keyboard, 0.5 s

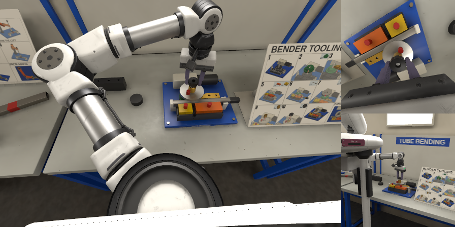R 87 389 411, -1 100 1, -99 -1 17, 39. Base. Head -4 56. Camera 513, 0 83 56, 100 0 0

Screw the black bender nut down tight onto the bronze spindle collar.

> w1 e62 x13
